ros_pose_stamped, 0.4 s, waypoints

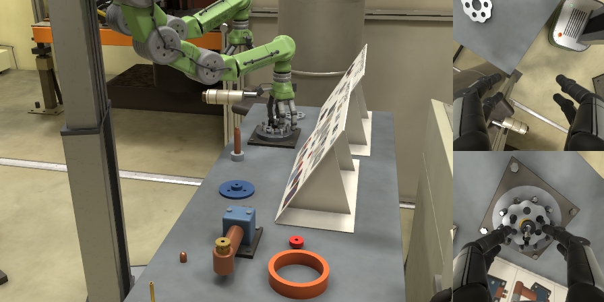R 513 77 57, 0 2 -100, -26 97 2, 49, tips 18 -35 146, 18 30 147, -18 59 146, -18 -59 147. L 410 390 170, 0 0 -100, -97 -26 0, 90, tips 19 53 146, 18 -53 147, -18 -53 147, -18 54 146. Base. Camera 216 -1564 699, 6 91 -41, 100 -8 -2
right_pose: {position: {x: 0.5125, y: 0.0766, z: 0.0569}, orientation: {x: 0.131, y: -0.991, z: -0.012, w: 0.001}}
right_gripper: {position: 0.0491}
right_thumb: {thumb_x: 0.0184, thumb_y: -0.0347, thumb_z: 0.1461}
right_index: {index_x: 0.0184, index_y: 0.0304, index_z: 0.1473}
right_middle: {middle_x: -0.0184, middle_y: 0.0590, middle_z: 0.1461}
right_ring: {ring_x: -0.0184, ring_y: -0.0589, ring_z: 0.1465}
left_pose: {position: {x: 0.4097, y: 0.3903, z: 0.1701}, orientation: {x: 0.792, y: -0.610, z: -0.001, w: 0.000}}
left_gripper: {position: 0.0895}
left_thumb: {thumb_x: 0.0188, thumb_y: 0.0528, thumb_z: 0.1462}
left_index: {index_x: 0.0184, index_y: -0.0527, index_z: 0.1469}
left_middle: {middle_x: -0.0184, middle_y: -0.0529, middle_z: 0.1467}
left_ring: {ring_x: -0.0184, ring_y: 0.0536, ring_z: 0.1464}
base: {forward: 0.0000, left: 0.0000, turn_left: 0.000}

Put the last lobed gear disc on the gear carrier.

right_pose: {position: {x: 0.5125, y: 0.0763, z: 0.0568}, orientation: {x: 0.131, y: -0.991, z: -0.012, w: 0.001}}
right_gripper: {position: 0.0331}
right_thumb: {thumb_x: 0.0184, thumb_y: -0.0227, thumb_z: 0.1469}
right_index: {index_x: 0.0184, index_y: 0.0264, index_z: 0.1463}
right_middle: {middle_x: -0.0184, middle_y: 0.0594, middle_z: 0.1461}
right_ring: {ring_x: -0.0184, ring_y: -0.0591, ring_z: 0.1461}
left_pose: {position: {x: 0.4097, y: 0.3902, z: 0.1702}, orientation: {x: 0.792, y: -0.610, z: -0.001, w: 0.000}}
left_gripper: {position: 0.0899}
left_thumb: {thumb_x: 0.0188, thumb_y: 0.0529, thumb_z: 0.1461}
left_index: {index_x: 0.0184, index_y: -0.0529, index_z: 0.1465}
left_middle: {middle_x: -0.0184, middle_y: -0.0528, middle_z: 0.1463}
left_ring: {ring_x: -0.0184, ring_y: 0.0534, ring_z: 0.1464}
base: {forward: 0.0000, left: -0.0001, turn_left: 0.000}
